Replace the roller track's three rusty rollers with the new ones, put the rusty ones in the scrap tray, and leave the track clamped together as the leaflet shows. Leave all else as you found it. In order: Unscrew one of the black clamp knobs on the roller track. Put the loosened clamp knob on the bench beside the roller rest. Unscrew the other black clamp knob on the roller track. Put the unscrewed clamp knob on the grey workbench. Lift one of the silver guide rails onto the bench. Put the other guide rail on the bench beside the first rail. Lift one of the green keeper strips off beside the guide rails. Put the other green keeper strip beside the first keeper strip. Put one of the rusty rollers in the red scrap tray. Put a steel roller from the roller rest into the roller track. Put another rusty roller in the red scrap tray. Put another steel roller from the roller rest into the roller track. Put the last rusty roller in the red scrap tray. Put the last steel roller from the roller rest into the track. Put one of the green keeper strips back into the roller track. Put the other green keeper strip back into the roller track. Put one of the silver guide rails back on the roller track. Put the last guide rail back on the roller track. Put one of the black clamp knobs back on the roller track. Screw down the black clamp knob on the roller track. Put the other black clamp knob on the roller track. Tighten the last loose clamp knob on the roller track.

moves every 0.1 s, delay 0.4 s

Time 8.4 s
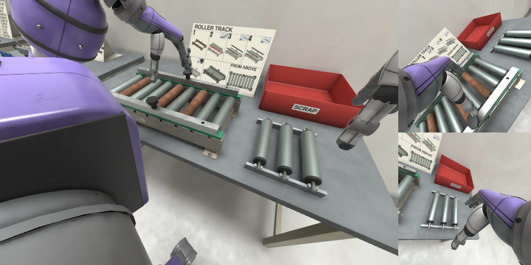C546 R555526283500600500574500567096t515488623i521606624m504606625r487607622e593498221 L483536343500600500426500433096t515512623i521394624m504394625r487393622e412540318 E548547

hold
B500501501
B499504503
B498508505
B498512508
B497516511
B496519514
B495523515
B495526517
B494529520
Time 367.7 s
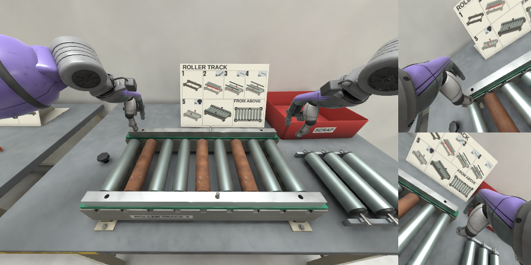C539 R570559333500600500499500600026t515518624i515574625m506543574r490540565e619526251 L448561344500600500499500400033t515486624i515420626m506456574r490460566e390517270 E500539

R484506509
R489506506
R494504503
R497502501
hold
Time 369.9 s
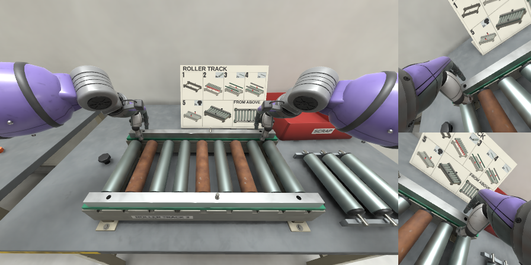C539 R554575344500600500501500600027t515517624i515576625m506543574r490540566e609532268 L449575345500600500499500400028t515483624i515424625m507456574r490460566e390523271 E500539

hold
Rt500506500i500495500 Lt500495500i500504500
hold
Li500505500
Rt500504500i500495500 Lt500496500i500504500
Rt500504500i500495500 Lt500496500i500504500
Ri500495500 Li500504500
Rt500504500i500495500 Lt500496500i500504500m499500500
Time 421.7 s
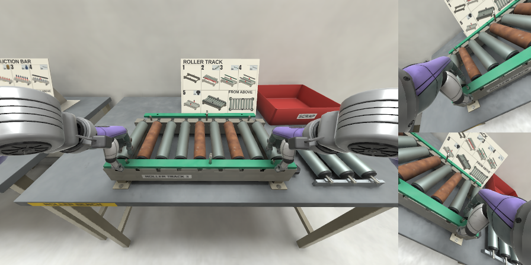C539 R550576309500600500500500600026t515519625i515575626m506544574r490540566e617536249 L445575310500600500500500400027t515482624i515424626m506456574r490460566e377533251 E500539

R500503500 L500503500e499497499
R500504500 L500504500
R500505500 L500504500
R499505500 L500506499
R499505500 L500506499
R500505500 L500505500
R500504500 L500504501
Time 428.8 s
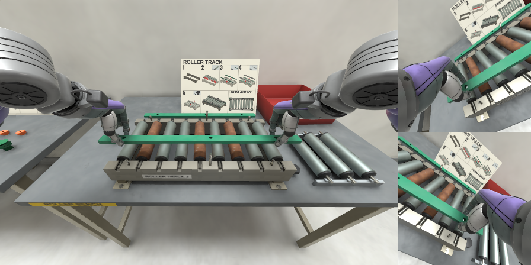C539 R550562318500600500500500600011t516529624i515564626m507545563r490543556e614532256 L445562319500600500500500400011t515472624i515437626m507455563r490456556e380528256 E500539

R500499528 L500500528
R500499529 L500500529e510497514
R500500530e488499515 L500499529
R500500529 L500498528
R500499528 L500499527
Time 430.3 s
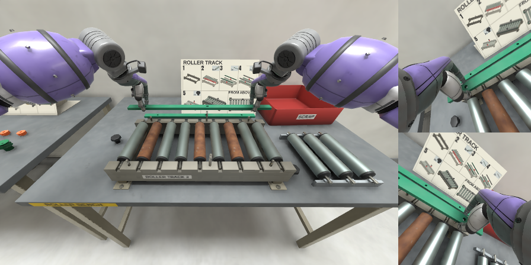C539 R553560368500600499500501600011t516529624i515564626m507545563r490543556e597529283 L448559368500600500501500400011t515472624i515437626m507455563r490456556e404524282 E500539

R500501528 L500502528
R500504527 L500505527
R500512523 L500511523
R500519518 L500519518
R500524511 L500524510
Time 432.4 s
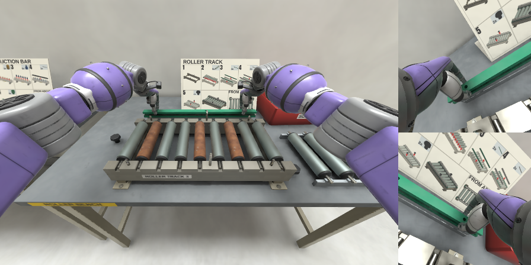C539 R551583391500600500501500600011t515529624i515564626m507545563r490543556e567538294 L446583391500600500500500400011t515472624i515437626m507455563r490456556e427536294 E500539

R500502500 L500502499
R500502500 L500503500
R500502500
R500502500 L500502500
R500502499 L500502500
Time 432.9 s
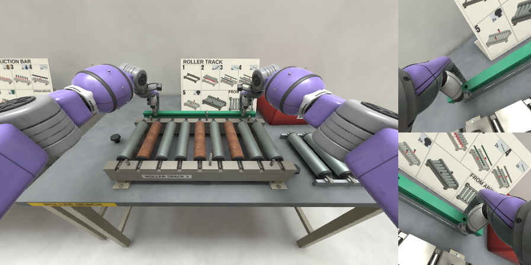C539 R551585391500600500500500600011t515529624i515564626m507545563r490543556e567539294 L446584391500600500500500400011t515472624i515437626m507455563r490456556e427537294 E500539

R500503499 L500502500
R500500500 L500500500
hold
hold
hold
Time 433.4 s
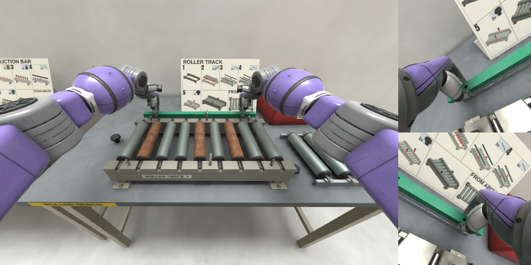C539 R551586391500600500500500600011t515529624i515564626m507545563r490543556e568540294 L446585391500600500500500400011t515472624i515437626m507455563r490456556e427537294 E500539

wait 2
Rt501515496i502485495 Lt501486497i503516495
Rt501506499i501494499 Lt500495499i501506498
Rt500499500i500501500 Lt500501500i500499500
Rt500499500
Rt500498500i500502500 Lt500501500i500498500
Rt500498500i500502500 Lt500502500i500498500
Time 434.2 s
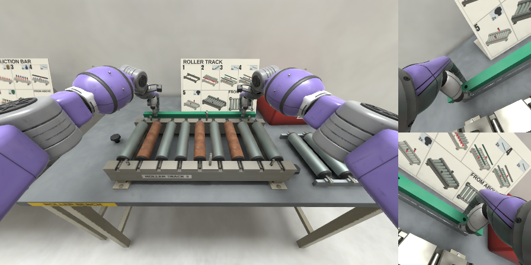C539 R551586391500600500500500600011t515528625i515564626m507545563r490543556e568540294 L446585391500600500500500400012t515472624i515437626m507455563r490456556e427537294 E500539

Rt500495500i500506500m500500501r500499501 Lt500505500i500494500m500500501r500501501
Rt500491500i500510500m500499505r500498505 Lt500510500i500489500m500502504r500502505
Rt500493500m500499506r500499505 Lt500508500i500491500m500502508r500503506
Ri500505500m500500506r500499505 Lt500503500i500495499r500503507
Rm500500506r500499505 Lm500500506r500501505
Rm499500505r500499505 Lm500500504r500500504
hold
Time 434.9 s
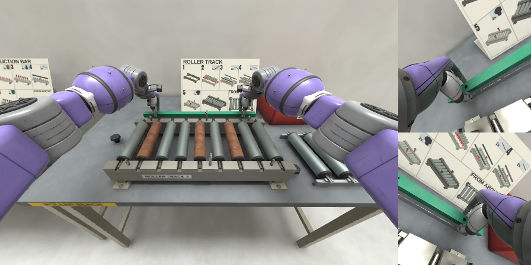C539 R551586391500600500500500600021t515522625i515571626m507545564r490542557e568540294 L446585391500600500500500400021t515479624i515429626m507455564r490458557e427537294 E500539

Rm500500502 Lm500500502
Lr500500501
hold
hold
hold
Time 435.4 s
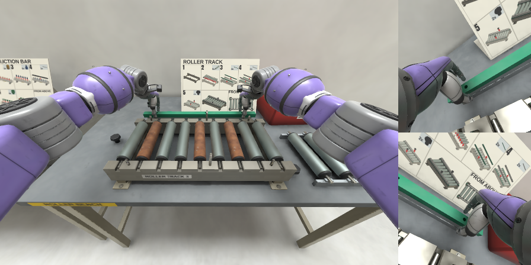C539 R551586391500600500500500600027t515518625i515576626m506544573r490541566e568540294 L446585391500600500500500400026t515482624i515424625m507457574r490460565e427537294 E500539

R500498500 L500497500
R500495500 L500494500
R500492500 L500489500
R500490500 L500485500
R500487500 L500480500
R500483500 L500475500
R499479499 L499470498
R500477498 L498468496499501500500
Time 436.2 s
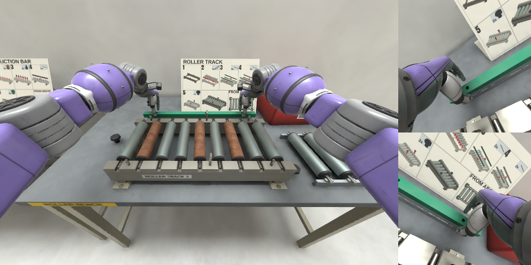C539 R551584391500600500500500600027t515518625i515576626m507544574r490541566e568539294 L446582391500600500500500400026t515482624i515424625m507457574r490460566e427536294 E500539

R501476498 L494471489
R500476496 L491474482
R500477492 L487481475e462492484
R501479487 L486487471
R502483483 L485491468
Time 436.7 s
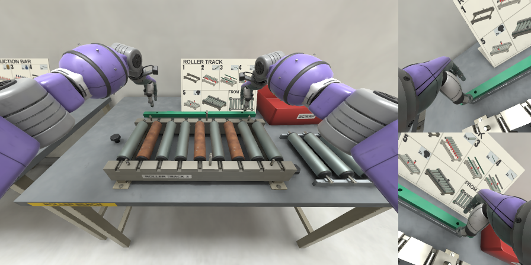C539 R551574391500600500500500600027t515518625i515576626m507544574r490541566e568534294 L445568390500600500500500400026t515482624i515424625m507457574r490460566e427529294 E500539

R501486480 L485490469500500499500
R501491477 L484493468
R501493477 L485494468
R501494477 L485493469
R502494476 L485493469e476497476
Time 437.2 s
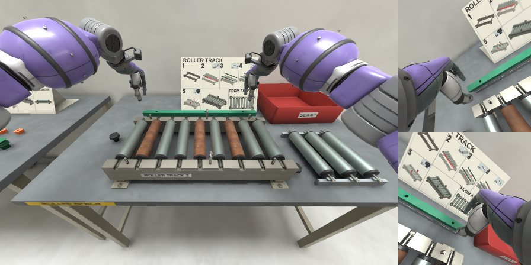C539 R553558389500600501499499600027t515518625i515576626m507544574r490541566e578526295 L441554379499600500500500400026t515482624i515424625m507457574r490460566e411522287 E500539

R502494476 L485493470
R501495476 L483494470
R501497477 L482496471
R501495477 L481495471
R501495476 L480496472
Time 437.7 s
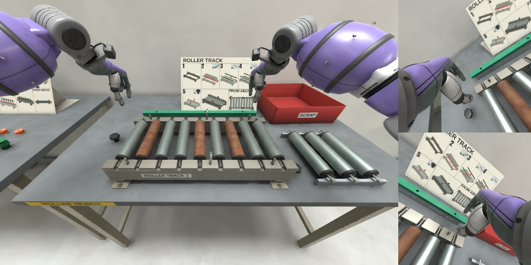C539 R551556372500600501500499600027t515518625i515576626m507544574r490541566e588528284 L430553359500600501499501400026t515482624i515424625m507457574r490460566e392524272 E500539

R500496476 L479498472
R500497476 L479499472
R500498476 L478499472
R500498476 L479499472e488500469
R500498476 L479498473
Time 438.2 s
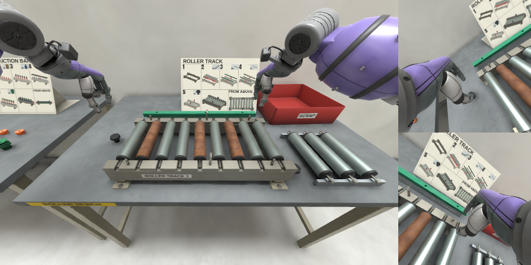C539 R552554359500600501501499600027t515518625i515576626m507544574r490541566e597529278 L420551343500600501499501400026t515482624i515424625m507457574r490460566e382526258 E500539

R500499475 L479499473
R500500476 L479500473
R500498478 L481499475
R500498481 L484499478
R500498485 L487499483
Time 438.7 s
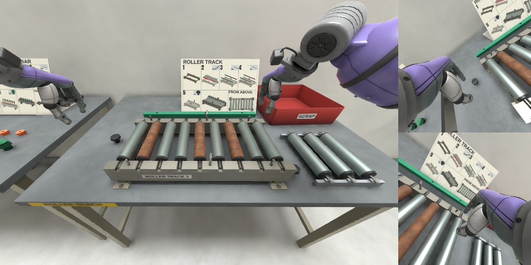C539 R552553346500600501500499600027t515518625i515576626m507544574r490541566e604529271 L408551328500600501499501400026t515482624i515424625m507457574r490460566e374528242 E500539

R500499489499500500500 L489498487
R500499492 L493499491
R500500495 L496499494
R500500497 L498500497
R500500499 L499500499
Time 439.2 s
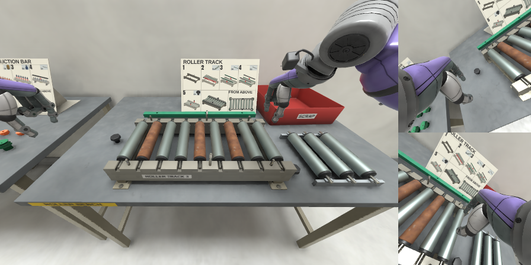C539 R552553335500600501501499600027t515518625i515576626m507544574r490541566e608529265 L399550316500600500499500400026t515482624i515424625m507457574r490460566e371531228 E500539

hold
hold
B501499501
B504495504
B509489508
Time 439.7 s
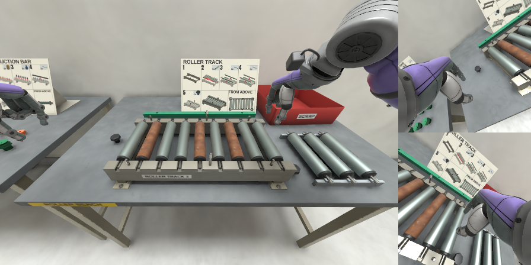C539 R552553332500600500501500600027t515518625i515576626m507544574r490541566e609529264 L396550313500600500499500400026t515482624i515424625m507457574r490460566e371531224 E500539

B514483512
B518478515
B521473519
B524470522
B526468523
B527467523
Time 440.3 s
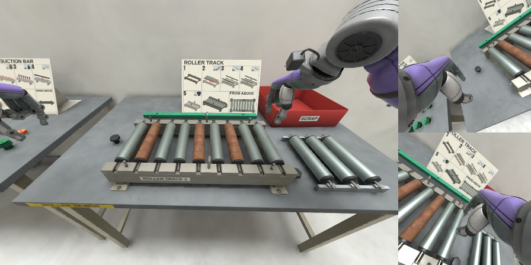C539 R555548334500600500500500600027t515518625i515576626m507544574r490541566e613525266 L400546314500600500500500400026t515482624i515424625m507457574r490460566e375527226 E500539

B528466525
B528466525
B528466524
B525469522
B523472520
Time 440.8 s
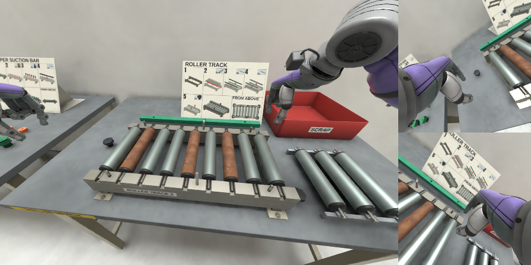C539 R557554338500600500499500600027t515518625i515576626m507544574r490541566e615531271 L402551316500600500501500400026t515482624i515424625m507457574r490460566e378533228 E500539

B519476517
B515481514
B511487510
B507492506
hold
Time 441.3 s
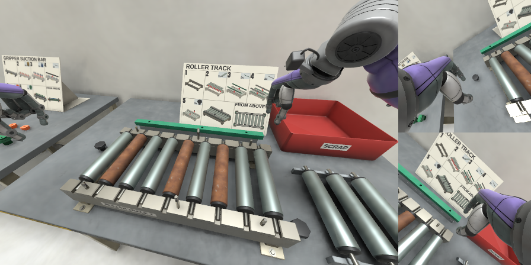C539 R554546333500600500500500600027t515518625i515576626m507544574r490541566e611522266 L399543313500600500500500400026t515482624i515424625m507457574r490460566e373524225 E500539

hold
Ri500499499
Rt500499500i500502500m500499502
Rt500491501i502511501m499502516
Rt500480501i504520501m498515537
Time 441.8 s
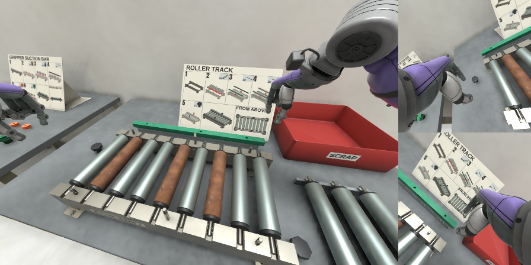C539 R551545335500600500500500600027t515518625i515576626m507544574r490541566e609522267 L396542315500600500500500400026t515482624i515424625m507457574r490460566e371523226 E500539

Rt500474499i507525499m499547547
Rt500478497i506517498m501559534
Ri505511497m502543514
Rm501524502
Rm500509500
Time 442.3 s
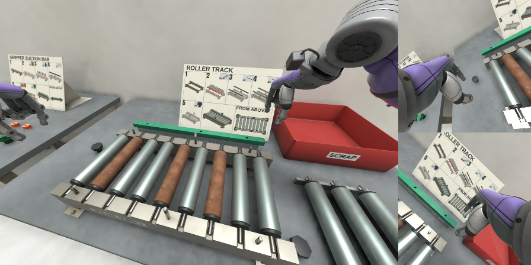C539 R551545335500600500500500600041t515509626i517586627m506545591r490541566e609522268 L396542315500600500500500400026t515482624i515424625m507457574r490460566e371523226 E500539

hold
R499500500
R496501499499499502500
R490503498498498506500
R484505496498497509500
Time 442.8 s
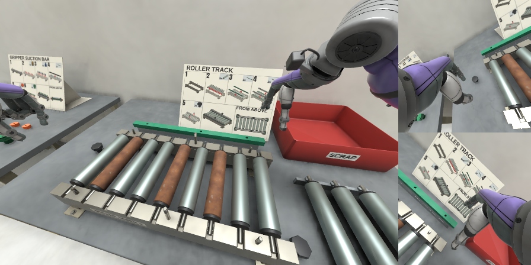C539 R551545335500600500500500600096t515488623i523601626m506605626r490541566e609522268 L396542315500600500500500400026t515482624i515424625m507457574r490460566e371523226 E500539

R477506494497497512500
R472506491495496516500e500503500
R466505488493495520500
R461502486492496523500e500506500
R457498483490497527500
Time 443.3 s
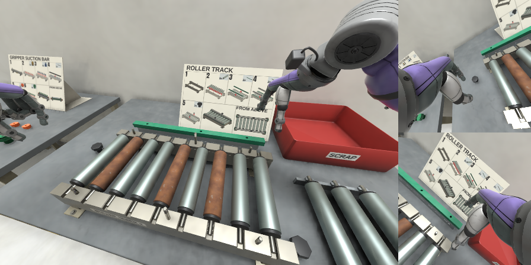C539 R547546334492600497497502600096t515487623i523601626m506606626r490541566e609523268 L396542315500600500500500400026t515482624i515424625m507457574r490460566e371523226 E500539

R456493481487498530500e501509499
R456487479484499533500
R457479479482500537500e501511498
R461471482479502539500
R468464487475505541500e501512497
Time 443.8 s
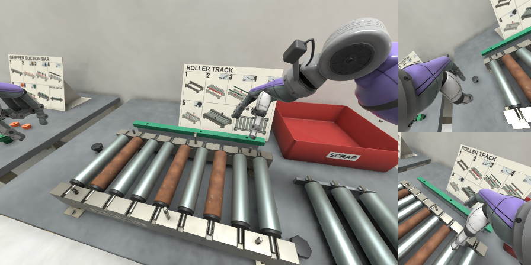C539 R526547326456588483487513598096t515487623i523602626m506606626r490541566e609526268 L396542315500600500500500400026t515482624i515424625m507457574r490460566e371523226 E500539

R476458493471507542500
R487456503467509543500e501514496
R498457514463512544500
R510463526460514543500e501515495
R521473536456516544500
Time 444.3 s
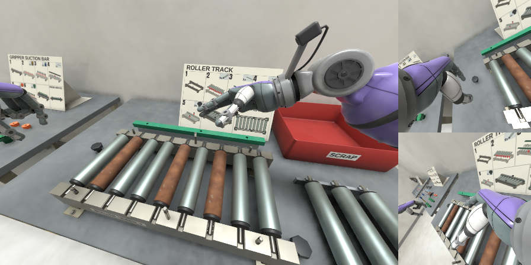C539 R502532315412529462472534590096t515487623i523602626m506606626r490541566e609532268 L396542315500600500500500400026t515482624i515424625m507457574r490460566e371523226 E500539

R529487544454517542500
R533499547451516540500
R530507543451513537500e499504501
R524511536451509536500
R515514527453505534500
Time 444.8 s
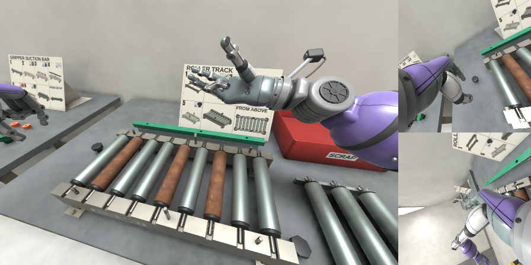C539 R503508326421439497451560564096t515487623i523602626m506606626r490541566e609540266 L396543315500600500500500400026t515482624i515424625m507457574r490460566e371524226 E500539

R508515519454504533500
R501519512454503531500
R496524505455502528500
R493527497457502524500e496487508
R491528489457503522500
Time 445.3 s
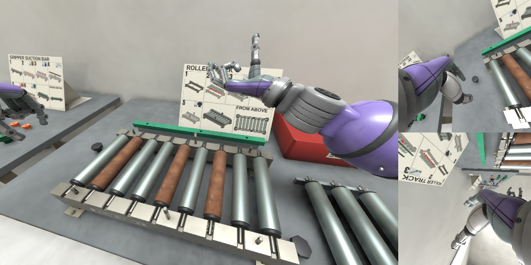C539 R519510350477436574418554520096t515487623i523602626m506606626r490541566e608542267 L396542315500600500500500400026t515482624i515424625m507457574r490460566e371523226 E500539

R489527482457504520500e495487508
R487527476459503516500
R487525471460503513500e495488507
R488522466461504511500
R489518463464504508500e496488506
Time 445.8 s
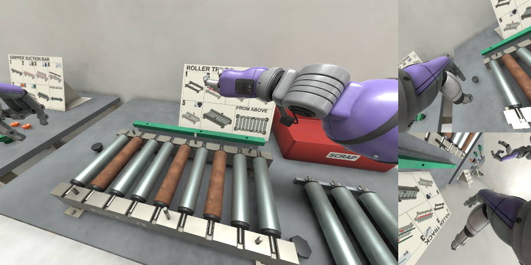C539 R518527352498509600401511497096t515487623i523602626m506606626r490541566e605537271 L396542315500600500500500400026t515482624i515424625m507457574r490460566e371523226 E500539

R490515462466504505500
R492511463469503503500
R495508464472503502500e497490503
R497505466475503500500
R498503468478502499500
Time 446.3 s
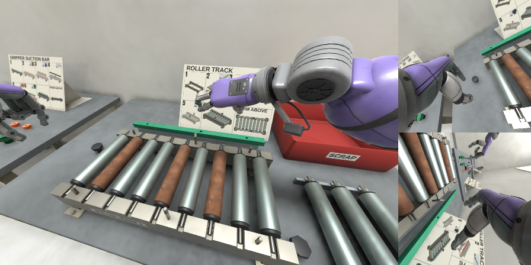C539 R511542334495573568401487507096t515487623i523602626m506606626r490541566e603531275 L396543315500600500500500400026t515482624i515424625m507457574r490460566e371524226 E500539

R499502472481502499500
R500501476484502498500e498493502
R500500480487501498500
R500499484490501498500
R501499490493501499500
